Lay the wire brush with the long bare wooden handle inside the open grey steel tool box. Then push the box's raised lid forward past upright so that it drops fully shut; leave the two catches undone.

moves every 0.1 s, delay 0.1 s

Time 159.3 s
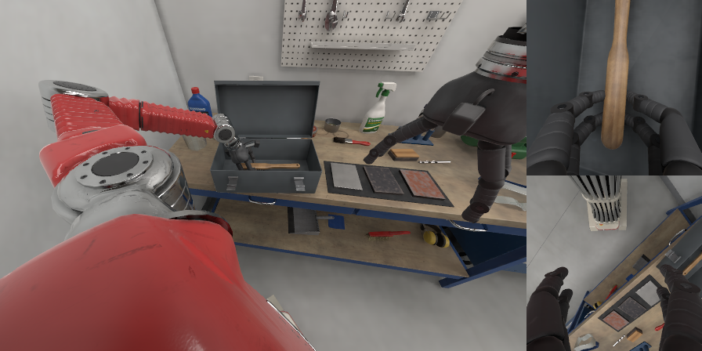C545 R563549301501600500440501580126t518426647i518574647m482574647r482426647e604525238 L486628393533592521505521402024t518521646i518482646m482484645r482518646e402539341

hold
hold
L500498500
hold
L501498501
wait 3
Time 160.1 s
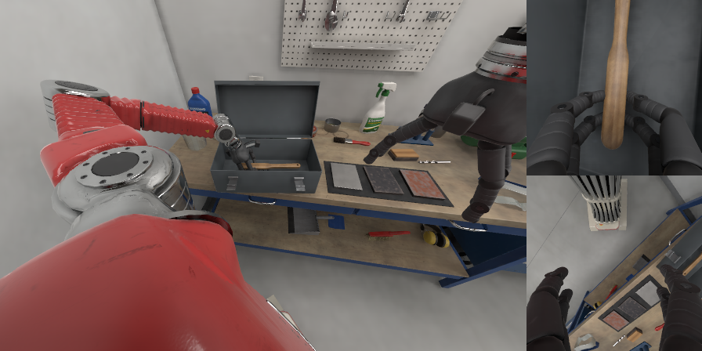C545 R563549301501600500440501580126t518426647i518574647m482574647r482426647e604525238 L487628393533592521505521402024t518521646i518481646m482484645r482518646e402539342

L499497499t500479491i500528487m500525489r500472486
L499496499t500493498i500510497m500509497r500490497
Lt500501500i500500501m500501500r500500501
Li500499500m500500499r500501500
Lm500500499
L499495500t500500499i500500499m500499500r500500499
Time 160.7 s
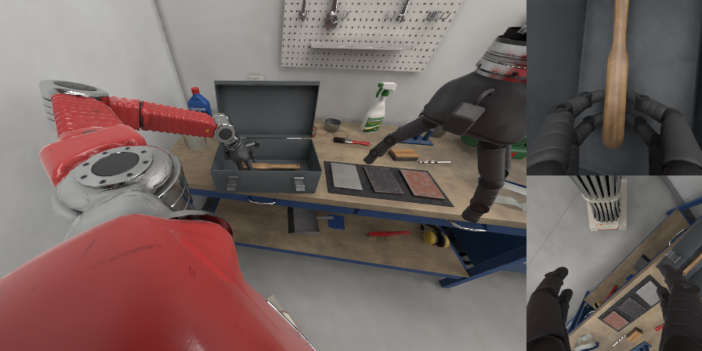C545 R563549301501600500440501580126t518426647i518574647m482574647r482426647e604525238 L487628393533592521505521402028t518523646i518479647m482482646r482520647e402539341

L499485500t500502499i500498499m500498500r500502499
L500473499t500507500i500492500m500491501r500508500e494501492
L500460500t500511501i500488500m500485501r500513500e491502490
L500450501t500512501i500487500m500484500r500514500e491503490
L500445502t500511500i500488500m500486500r500512500
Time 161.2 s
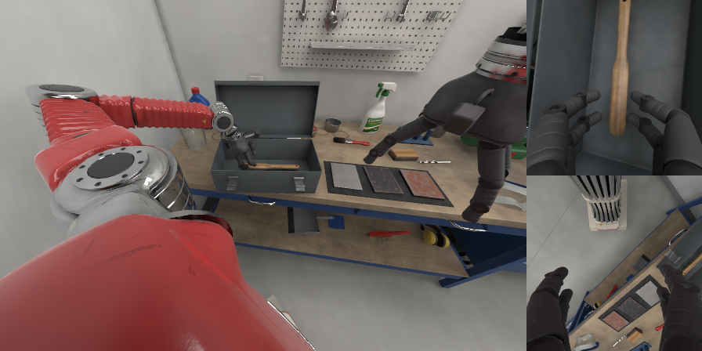C545 R563550301501600500440501580126t518426647i518574647m482574647r482426647e604525239 L487615394534592521506521402046t518532646i518470646m482471647r482530646e399540339

L501445502499500500500t500511500i500489500m500488500r500511500
L502443502497501499500t500511500i500489500m500489500r500511500
L503442503495502499500t500511500i500488500m500489500r500511500
L503441506494502499500t500511500i500488500m500489500r500512500e511501512
L503441508493502499500t500511500i500488500m500489500r500512500
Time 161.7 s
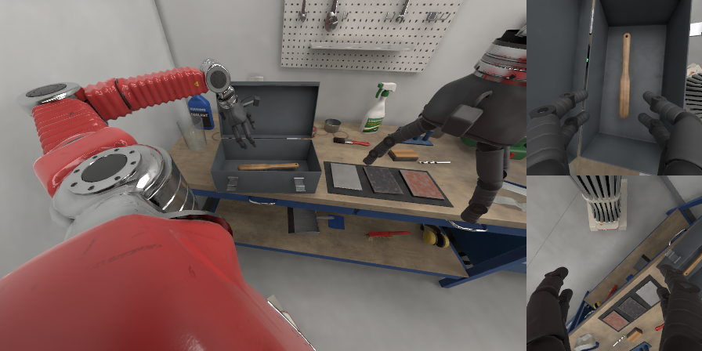C545 R563550301501600500440501580126t518426647i518574647m482574647r482426647e604525239 L488587395535592517504516401082t518550646i518453647m482452647r482547646e398539338

L503441508493503498500t500511500i500489500m500489500r500512500
L502443508493503498500t500511500i500489500m500489500r500511500
L502444507494503498500t500509501i500489500m500488500r500511500
L503445508494502499500t500510500i500489500m500489500r500511500
L504448515494502499500t500506501i500490500m500490500r500510500
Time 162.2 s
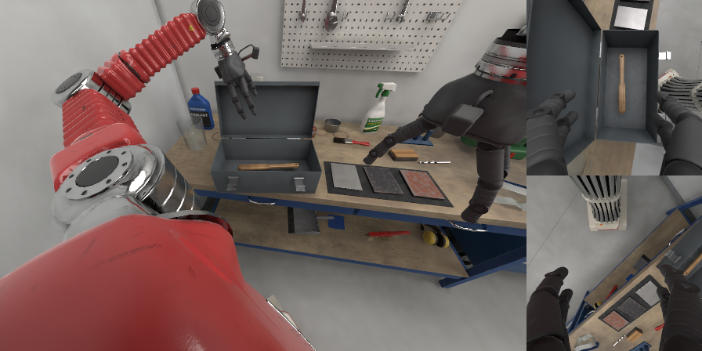C545 R563550301501600500440501580126t518426647i518574647m482574647r482426647e604525238 L489558398539592504500504400117t518568647i518434647m482434647r482566647e407537347

L504452525495502499500t500505500
L502466538m500497500
L501479547
L500495551e537484517
L500508549
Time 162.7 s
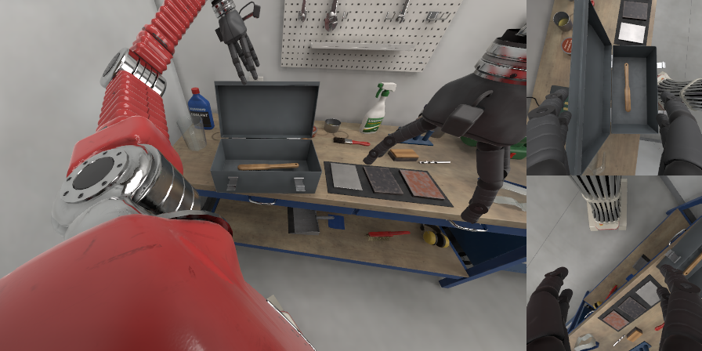C545 R563550301501600500440501580126t518426647i518574647m482574647r482426647e604525238 L491540415540592497497498400126t518574647i518426647m482426647r482574646e427531359

L498523537
L497536521
L497540509
L497538503
L498529500
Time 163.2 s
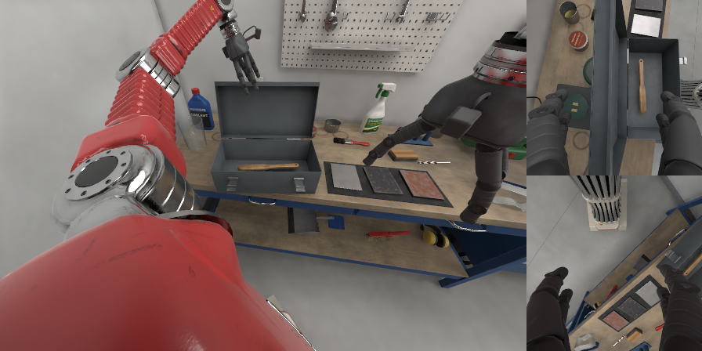C545 R563550301501600500440501580126t518426647i518574647m482574647r482426647e604526238 L490556429539592497497498400126t518574647i518426647m482426647r482574647e434531362

L499521499
L499511499
hold
L499498500
hold
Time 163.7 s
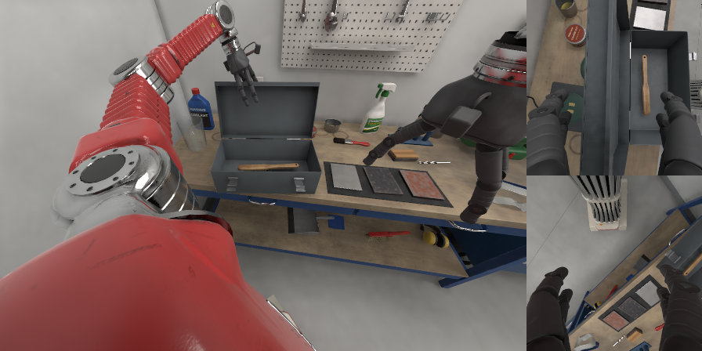C545 R563550301501600500440501580126t518426647i518574647m482574647r482426647e604525238 L490564429539592498498499400126t518574647i518426647m482426647r482574647e429534360

L500498498
L500495488
L500492477
L500490469
L499489466
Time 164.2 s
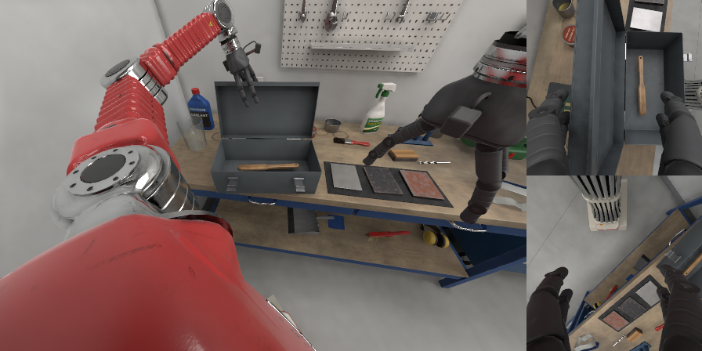C545 R563550301501600500440501580126t518426647i518574647m482574647r482426647e604525238 L490562423539592499498499400126t518574647i518426647m482424646r482574647e426534359

L499489465m500503501
L499490464m500505502
L498491461m500506502
L498492460m500506502e481504488
L498492460m500505502e483506488
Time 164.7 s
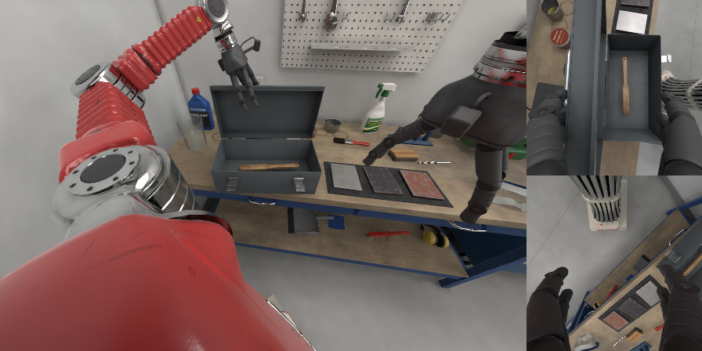C545 R563550301501600500440501580126t518426647i518574647m482574647r482426647e604525238 L490558404539592499498500400126t518574647i518426647m482425646r482574647e414535352

L499491460
L500486460m500501501
L500480460m500499500
L500475458m500498499
L500472459m500498499
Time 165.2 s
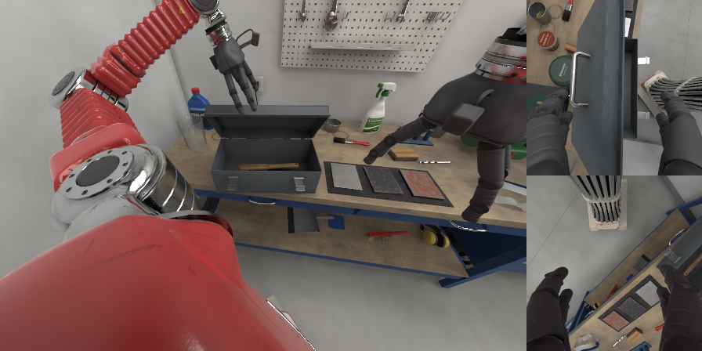C545 R563550301501600500440501580126t518426647i518574647m482574647r482426647e604525239 L490551384539592499498500400126t518574647i518426647m482428647r482574647e407536346

L499475466
L499480473
L499489485
hold
L500498500
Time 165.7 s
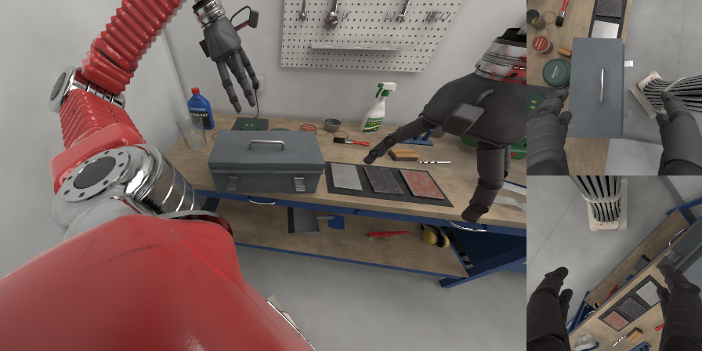C545 R563550301501600500440501580126t518426647i518574647m482574647r482426647e604525239 L490542370539592499498499400126t518574647i518426647m482426647r482574647e406536346

hold
hold
hold
hold
hold
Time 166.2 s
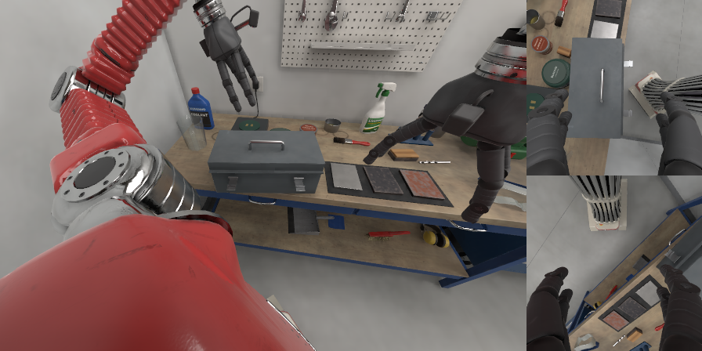C545 R563550301501600500440501580126t518426647i518574647m482574647r482426647e604525238 L490542370539592498498499400126t518574647i518426647m482426647r482574647e406536346

hold
hold
hold
hold
hold
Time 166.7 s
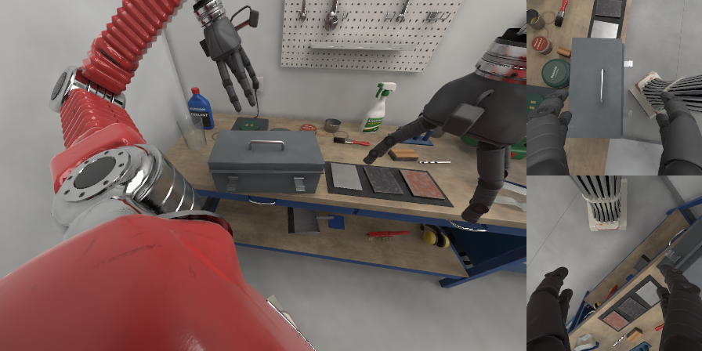C545 R563550301501600500440501580126t518426647i518574647m482574647r482426647e604525238 L490542370539592498498499400126t518574647i518426647m482426647r482574647e406536346

hold
hold
hold
hold
hold
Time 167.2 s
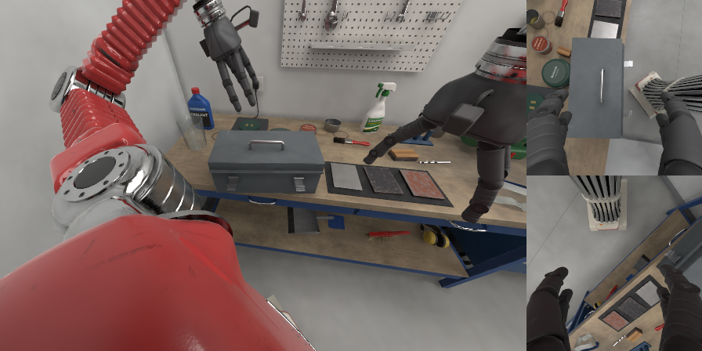C545 R563550301501600500440501580126t518426647i518574647m482574647r482426647e604525238 L490542370539592498498499400126t518574647i518426647m482426647r482574647e406536346

done
